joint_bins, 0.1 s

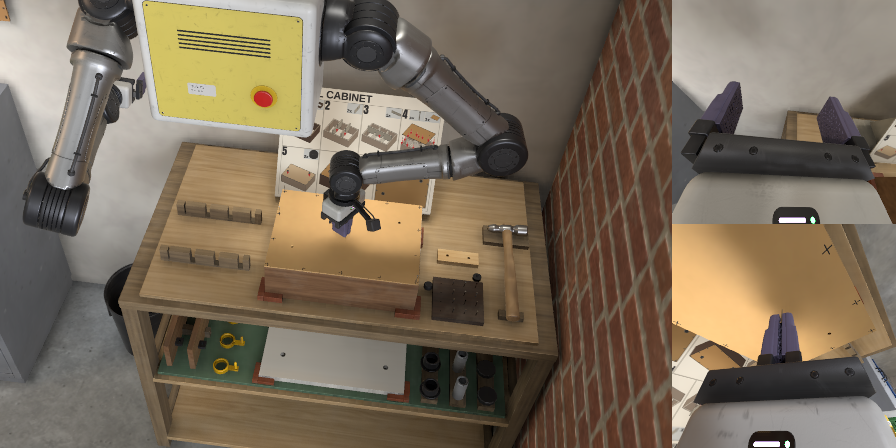R joints 7 55 -99 132 0 -77 38, 40 -214 194, 0 0 -100, -84 55 0, 2. L joints -54 7 19 140 36 -12 158, 249 342 392, 97 5 -22, 3 -100 -8, 94. Torso joints 611. Base. Camera -1106 -267 1416, 69 4 -73, 11 -99 5

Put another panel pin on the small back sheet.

130 118 126 126 130 120 118 0 128 128 128 128 128 128 128 255 128 128 128 128
